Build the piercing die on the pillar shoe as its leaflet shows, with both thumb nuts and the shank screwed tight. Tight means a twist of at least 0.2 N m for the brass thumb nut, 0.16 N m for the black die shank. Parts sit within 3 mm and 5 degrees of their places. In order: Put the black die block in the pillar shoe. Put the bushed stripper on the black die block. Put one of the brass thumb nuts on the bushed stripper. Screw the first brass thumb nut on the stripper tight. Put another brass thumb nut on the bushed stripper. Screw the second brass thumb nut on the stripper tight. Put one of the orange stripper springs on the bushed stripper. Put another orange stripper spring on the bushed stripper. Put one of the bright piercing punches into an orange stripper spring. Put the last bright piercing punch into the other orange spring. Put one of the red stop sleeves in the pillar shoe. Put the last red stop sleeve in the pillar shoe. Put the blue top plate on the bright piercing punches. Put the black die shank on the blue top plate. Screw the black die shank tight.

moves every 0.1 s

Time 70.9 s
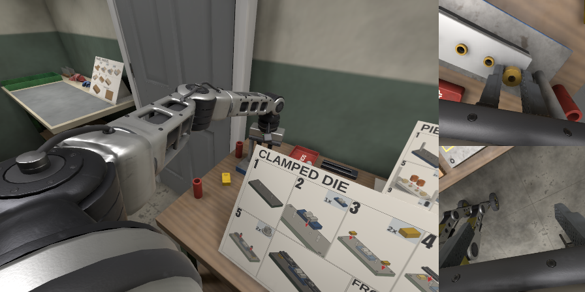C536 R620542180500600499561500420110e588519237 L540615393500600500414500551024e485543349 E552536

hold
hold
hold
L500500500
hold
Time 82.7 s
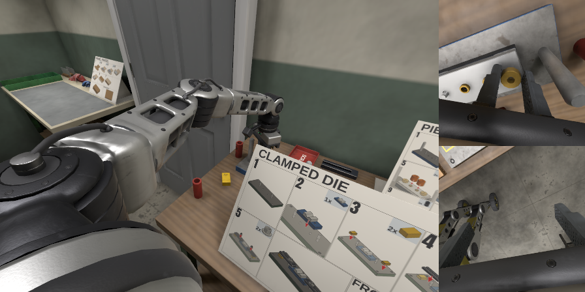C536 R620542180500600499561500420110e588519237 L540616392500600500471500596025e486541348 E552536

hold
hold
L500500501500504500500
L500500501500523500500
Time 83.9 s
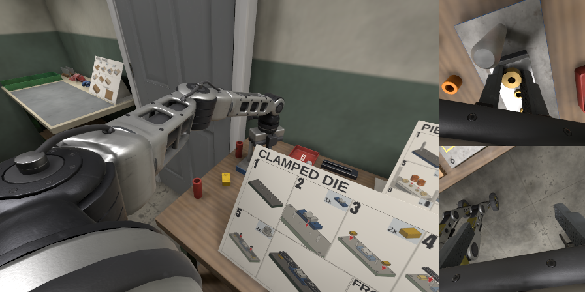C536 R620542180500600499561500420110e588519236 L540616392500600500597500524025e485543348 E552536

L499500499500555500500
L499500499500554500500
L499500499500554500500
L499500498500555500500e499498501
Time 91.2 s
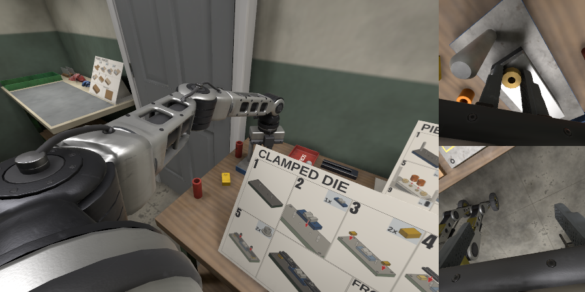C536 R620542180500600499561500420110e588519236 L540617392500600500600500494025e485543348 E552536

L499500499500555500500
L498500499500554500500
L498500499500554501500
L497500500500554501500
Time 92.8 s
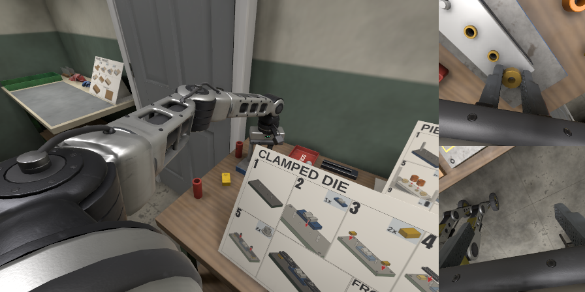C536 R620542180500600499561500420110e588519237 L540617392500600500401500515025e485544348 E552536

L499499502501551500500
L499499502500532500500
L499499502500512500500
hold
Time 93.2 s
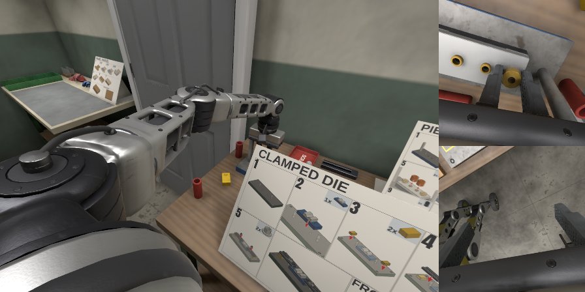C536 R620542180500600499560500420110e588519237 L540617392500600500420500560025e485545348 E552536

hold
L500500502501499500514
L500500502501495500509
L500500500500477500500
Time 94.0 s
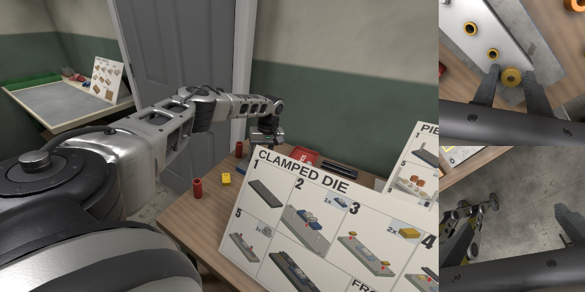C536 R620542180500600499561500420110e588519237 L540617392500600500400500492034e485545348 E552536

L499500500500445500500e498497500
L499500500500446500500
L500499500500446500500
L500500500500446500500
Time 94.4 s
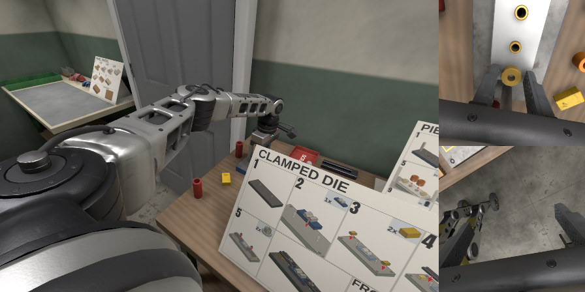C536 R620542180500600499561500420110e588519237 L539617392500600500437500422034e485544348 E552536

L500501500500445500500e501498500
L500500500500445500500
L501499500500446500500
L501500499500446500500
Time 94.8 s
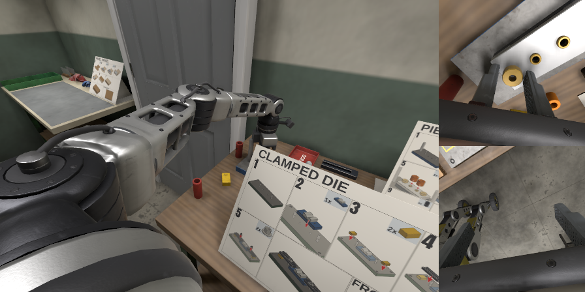C536 R620542180500600499561500420110e588519237 L539617392500600500513500401034e485544348 E552536

L500500499500446500500e501498501
L500500500500445500500
L500500501500445500500
L500500500500446500500
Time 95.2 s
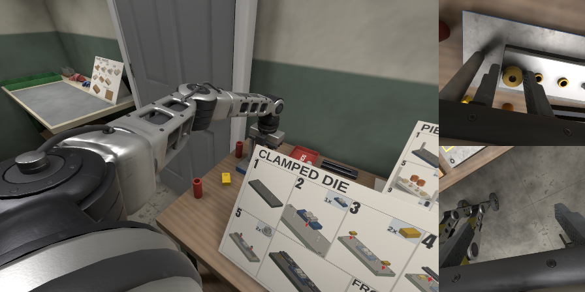C536 R620542180500600499561500420110e588519237 L540617392500600500581500441034e485543348 E552536

L500500500500446500500e500498500
L500500500500445500500
L501500500500445500500
L500501500500446500500
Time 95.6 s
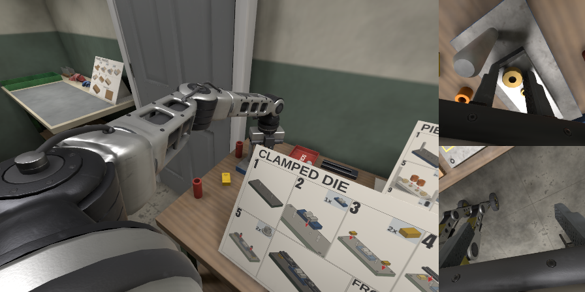C536 R620542180500600499561500420110e588519237 L540617392500600499598500517034e486543348 E552536

L500500500500446500500e501496500
L499499500500446500500
L500499500500445500500
L500500500500445500500
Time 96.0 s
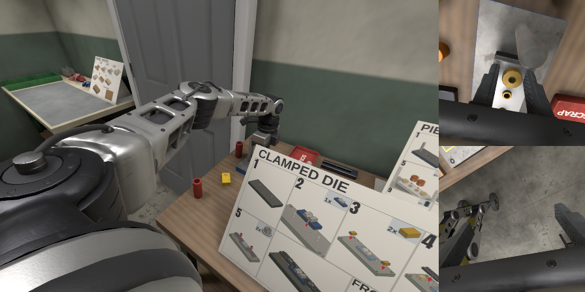C536 R620542180500600499561500420110e588519237 L540617392500600499556500583034e486542348 E552536

L500500500500446500500
L499500500501446500500e498497501
L499500500500449500500
L500499500500468500500
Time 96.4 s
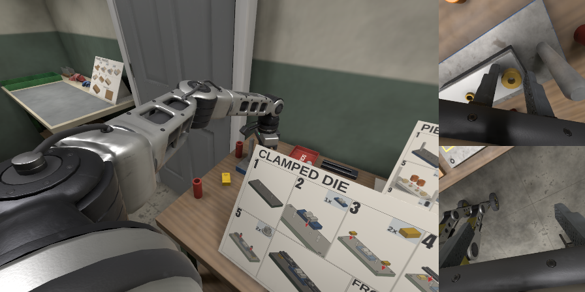C536 R620542180500600499561500420110e588519237 L540617392500600500481500598034e485542349 E552536

L500500500500488500500
hold
hold
L500500500500500500466
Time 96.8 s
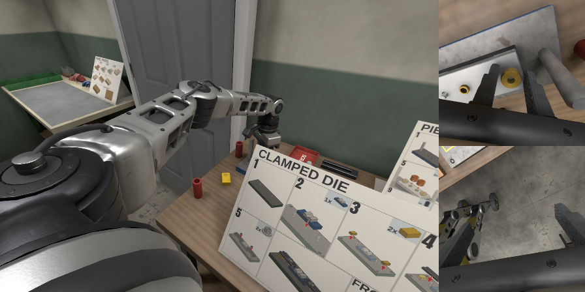C536 R620542180500600499561500420110e588519237 L540617392500600500470500595034e485542349 E552536

hold
hold
hold
L500500500500504500500
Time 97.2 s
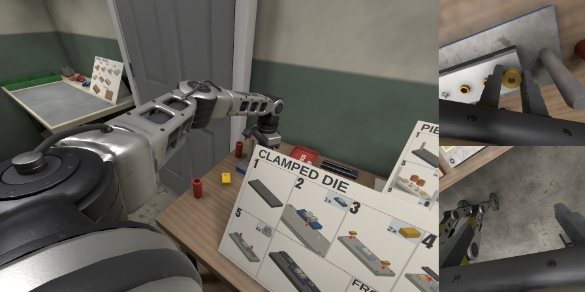C536 R620542180500600499561500420110e588519237 L540617392500600500470500595024e485542349 E552536

L500500500500523500500
L500500500500543500500
L500500500500552500500e501499500
L500500500500554500500
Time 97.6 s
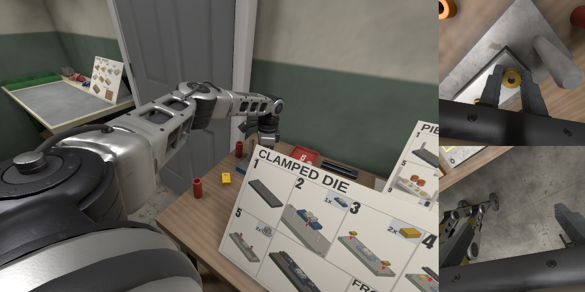C536 R620542180500600499561500420110e588519237 L540617392500600500522500598024e485542348 E552536

L501500500500555500500
L501500500500555500500
L500500499500555500500
L500500499500554500500e499498500
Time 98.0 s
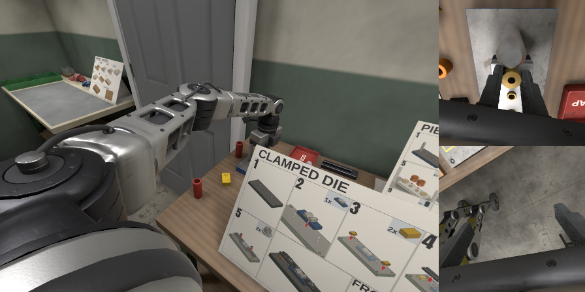C536 R620542180500600499560500420110e588519236 L540617392500600500586500552024e485543348 E552536

L500500499500554500500
L500500499500555500500
L499500498500555500500
L499500498500555500500
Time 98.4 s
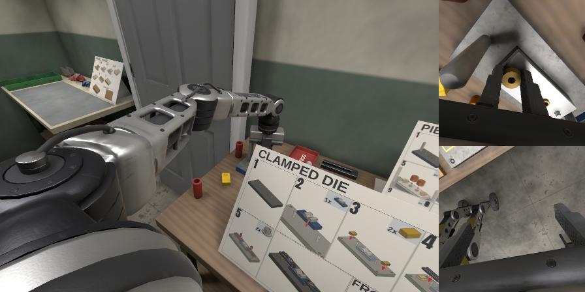C536 R620542180500600499561500420110e588519236 L540617392500600500597500474024e485543348 E552536

L498499498500555500500e498498501
L498499498500554501500
L498499499500554501500
L497499499500554501500
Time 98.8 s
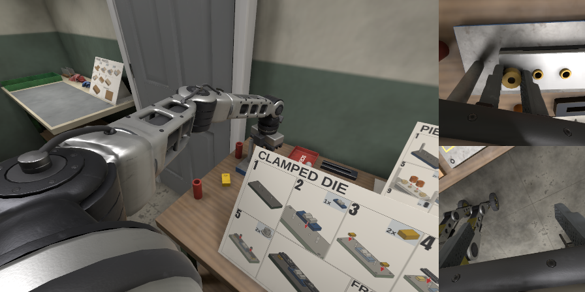C536 R620543180500600499561500420110e588519237 L540618392500600500548500412024e485544348 E552536

L497499500500555501500
L497499500500555501500e501497501
L497499500500554501500
L497499501500554501500
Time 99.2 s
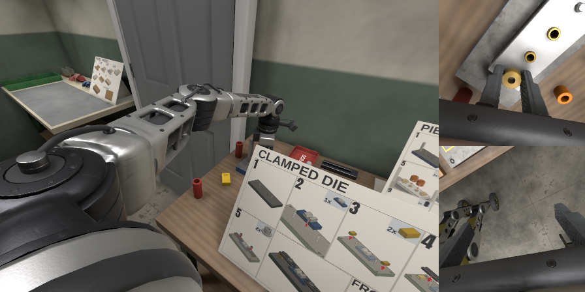C536 R620542180500600499561500420110e588519237 L540617392500600500470500405024e485544348 E552536

L497499501501554501500
L497499501501554501500
L497499502501554501500
L497499502501555500500e498498501
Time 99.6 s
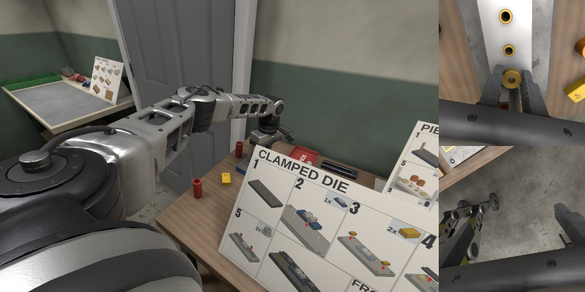C536 R620542180500600499561500420110e588519237 L540617392500600500410500456024e485545348 E552536

L498499502501555500500
L498499502501554500500
L498499502501554500500
L498499502501551500500
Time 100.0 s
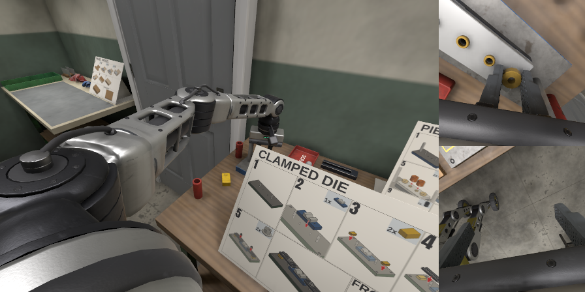C536 R620542180500600499560500420110e588519237 L540617392500600500406500535024e485545348 E552536

L499499502500532500500e501497500
hold
hold
L499499502501500500500
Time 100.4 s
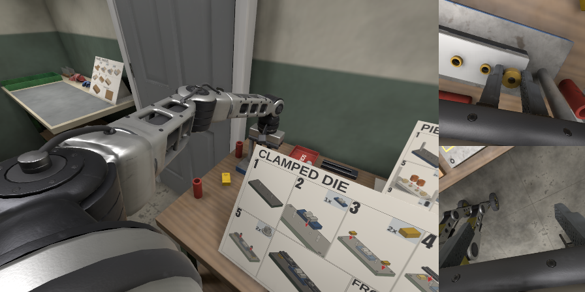C536 R620542180500600499561500420110e588519237 L540617392500600500420500559024e485544348 E552536

hold
hold
L499500501501500500515
L499501501501496500510
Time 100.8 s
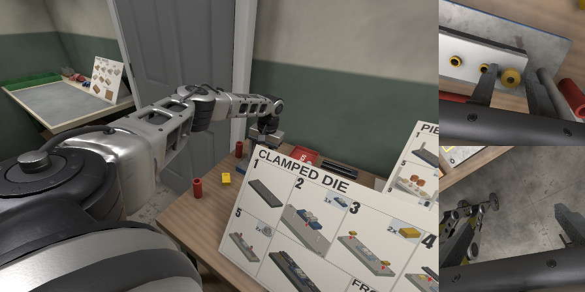C536 R620542180500600499561500420110e588519237 L539617392500600500420500560038e485544348 E552536

L500501500500478500500
L501500500500459500500
L500500501500450500500
L500500501500448500500
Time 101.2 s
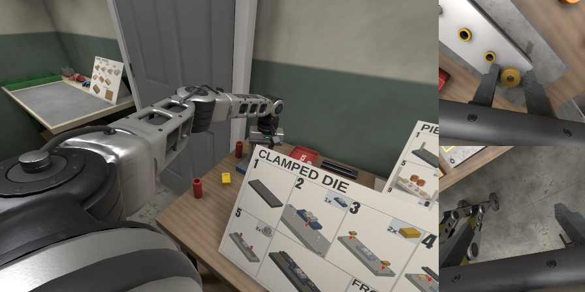C536 R620542180500600499561500420110e588519237 L539617393500600500400500504034e485545348 E552536

L500500500500448500500e501496500
L500499500500448500500
L500499500500448500500
L500501500500448500500
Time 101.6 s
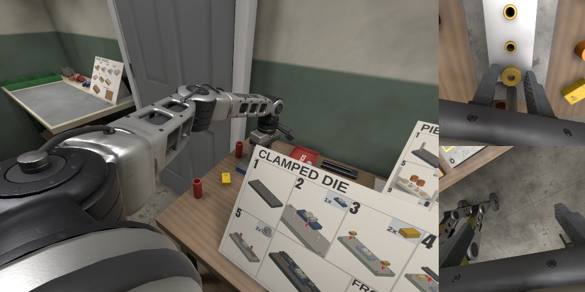C536 R620542180500600499560500420110e588519237 L539617392500600500425500434034e485544348 E552536

L500501500500448500500
L500500500500448500500
L500500500500448500500e500498500
L501500500500448500500
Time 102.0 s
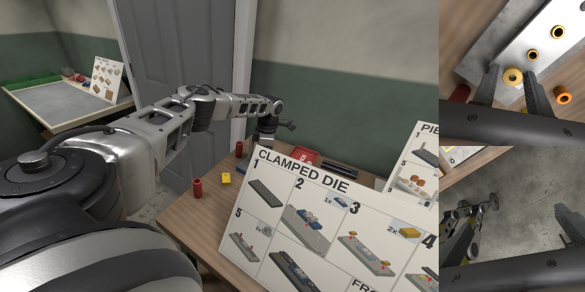C536 R620542180500600499561500420110e588519237 L539617392500600500493500400034e485544348 E552536

L501500500500449500500
L500500499500449500500
L499500499500448500500e500496501
L499500500500451500500
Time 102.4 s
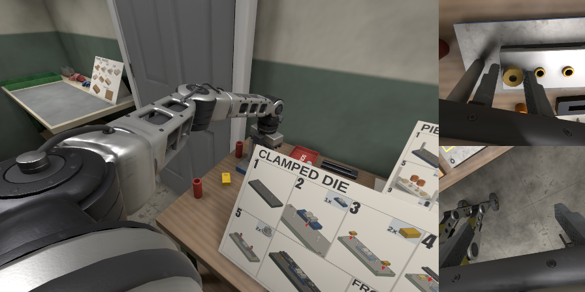C536 R620542180500600499561500420110e588519237 L539617392500600500564500423034e485544348 E552536

L500499500500469500500
hold
L500500500
L500500500500500500500
L500500500500500500466
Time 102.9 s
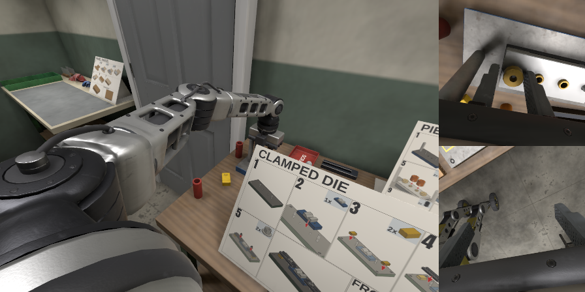C536 R620542180500600499561500420110e588519237 L539617392500600500577500436034e485543348 E552536

hold
hold
L499500501
L499500501500512500500
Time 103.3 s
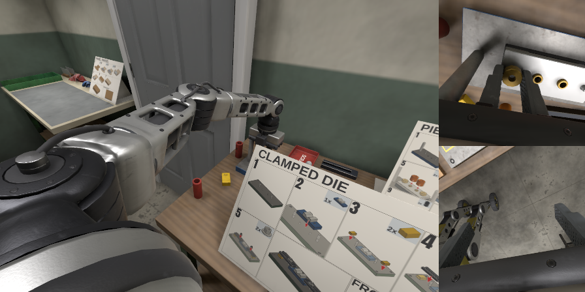C536 R620542180500600499561500420110e588519237 L540617392500600500577500436024e485543348 E552536

L499500501500533500500
L499500501500543500500
L499500501500539500500
L500500501500534500500
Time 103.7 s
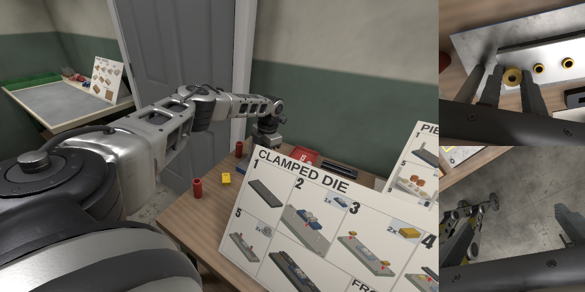C536 R620542180500600499561500420110e588519237 L539617392500600500542500409024e485544348 E552536

L500500501500532500500
L500501500500531500500e501497500
L500501501501531500500
L500501501501531500500
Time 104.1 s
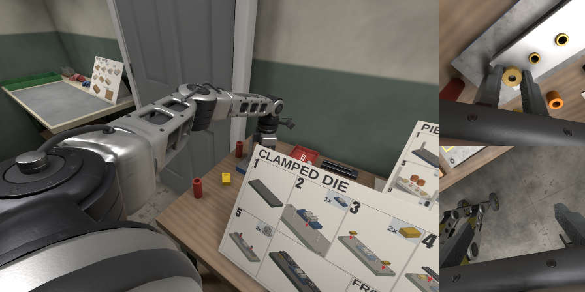C536 R620542180500600499561500420110e588519237 L539617392500600500492500400025e485543348 E552536

L499501500500530500500
L499501500500524500500
L500501500500513500500
hold
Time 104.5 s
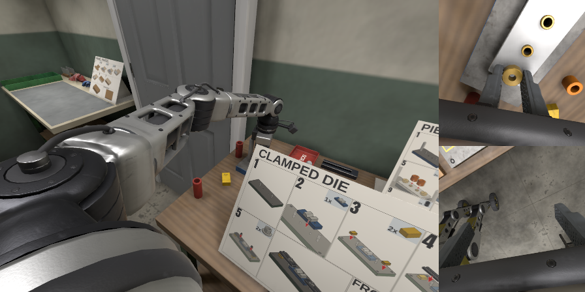C536 R620542180500600499561500420110e588519237 L539617392500600500461500408025e485544348 E552536

hold
L500500500500501500515
L501500500
hold
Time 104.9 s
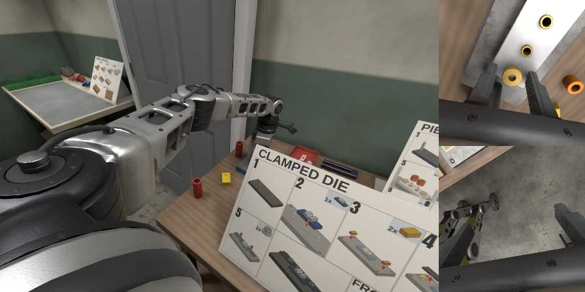C536 R620542180500600499561500420110e588519237 L539617392500600500460500408040e485544348 E552536

hold
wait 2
L499499500
hold
hold
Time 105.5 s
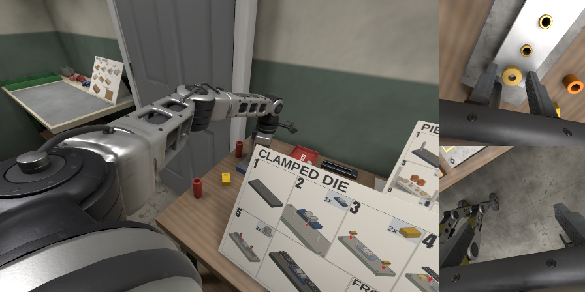C536 R620542180500600499561500420110e588519237 L539617392500600500460500408040e485544349 E552536

hold
L500495500
L500489499
L498478497500501500500
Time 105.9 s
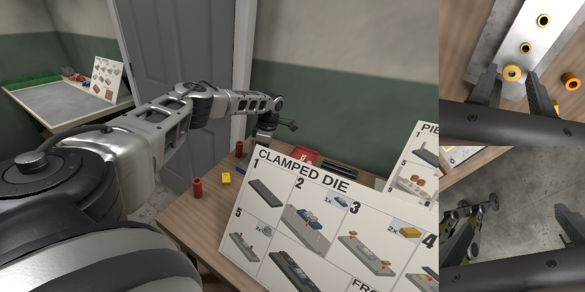C536 R620542180500600499561500420110e588519237 L539613392500600500460500408040e484543349 E552536

L495468495500503501500
L490460494500505500500
Re500499500 L484458493500507500500e473477504
L472464490500508500500
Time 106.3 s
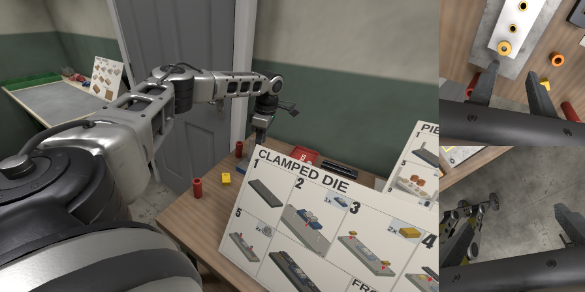C536 R620542180500600499561500420110e588519237 L534597389500600501452501412040e475535351 E552536

L462474486499508501506
L456484485499508501500
L456491484499507500500
L459497484499506500500
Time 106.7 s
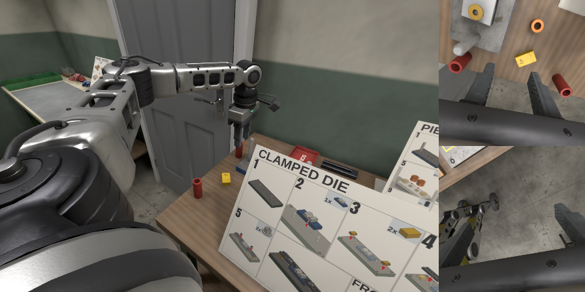C536 R620542180500600499561500420110e588519237 L515590383500600501443500418046e454532350 E552536

L465501486499505500500
L475502490500504500500
L485501493
L494500497499501501500
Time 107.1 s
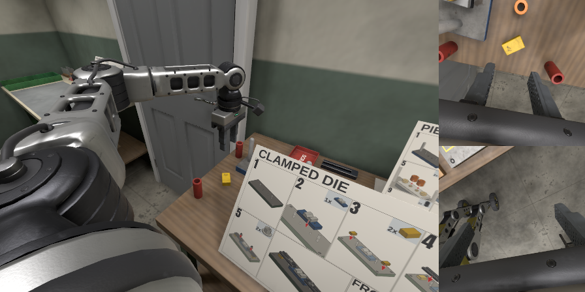C536 R620542180500600499561500420110e588519237 L506591379500600501439501421046e441533347 E552536

L498500499
hold
hold
hold
B500500495
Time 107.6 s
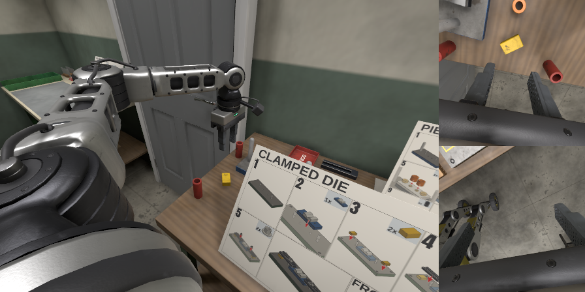C536 R620542180500600499561500420110e588519237 L506591379499600500439499421046e441533347 E552536

B500500487
B500500478
R500500499 L501500500 B500500469
L501500500 B500500459
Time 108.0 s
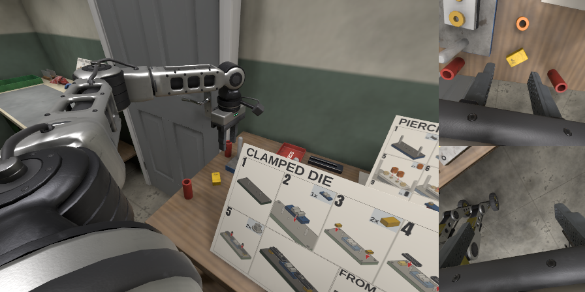C536 R620542180500600499561500420110e588519238 L506591379499600500439499421046e440533347 E552536

R500500499 B500500451
L501500499 B500500444
B500500438
R500500499 L501500500 B500500432
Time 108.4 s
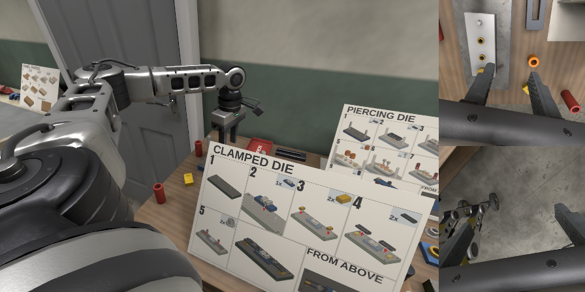C536 R620542180500600499561500420110e588519239 L506591379499600500439499421046e439533346 E552536

B500500427
B500500423
B500500420
B500500418
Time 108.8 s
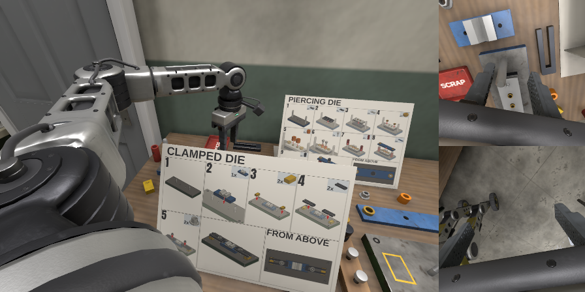C536 R620542180500600499561500420110e588518239 L506591379499600500439499421046e438533346 E552536

B500500418
B500500419
B500500420
B500500422
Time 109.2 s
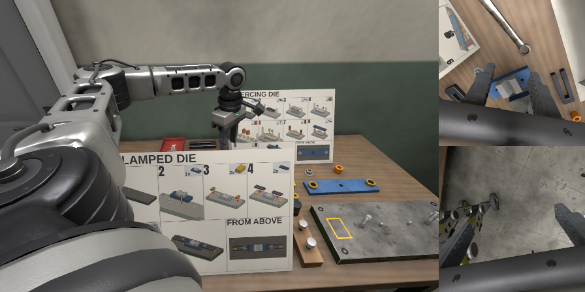C536 R620542180500600500561500420110e588518239 L506591379499600500439499421046e438533346 E552536

B500500426
B500500431
B500500436
B500500442
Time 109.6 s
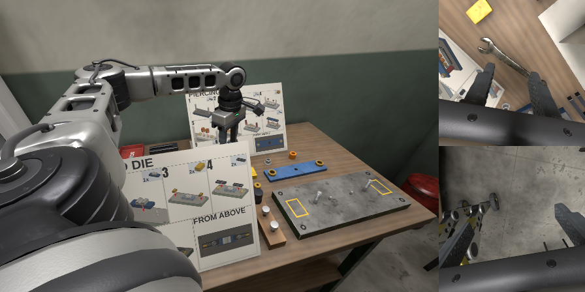C536 R620542180500600500561500420110e588518239 L506591379499600500439499421046e439533347 E552536

B500500450
R500500501 B500500458
L499500500 B500500467
B500500475
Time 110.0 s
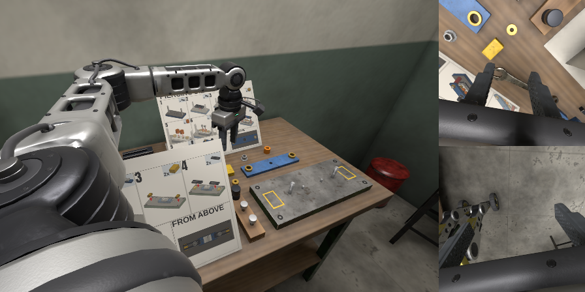C536 R620542180500600500561500420110e588519237 L506591379499600500439499421046e441533347 E552536

B500500484
R500500501 L498500501
hold
L499500500
